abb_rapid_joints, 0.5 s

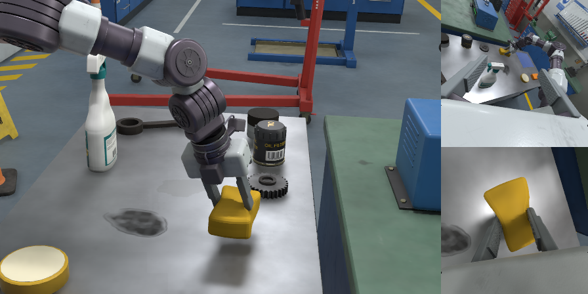R joints 5 104 -32 85 -42 15 -123, 395 -668 62, 36 -4 -93, 50 -84 23, 48. L joints 107 36 -51 142 -49 -1 -20, 320 -83 451, 15 -94 -29, -91 -25 34, 104. Torso joints 655. Camera -240 -1372 601, 59 70 -41, 77 -64 3
T_ROB_R: MoveAbsJ [4.7,104.2,-32.2,85.0,-41.5,15.2,-122.6], vmax, fine, tool0;
T_ROB_R: g_MoveTo 48.3;
T_ROB_L: MoveAbsJ [106.5,35.7,-50.8,141.9,-49.1,-1.2,-20.2], vmax, fine, tool0;
T_ROB_L: g_MoveTo 104.0;
Set_torso [654.6];

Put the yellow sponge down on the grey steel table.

T_ROB_R: MoveAbsJ [2.6,101.0,-31.6,83.3,-40.3,13.4,-124.1], vmax, fine, tool0;
T_ROB_R: g_MoveTo 80.3;
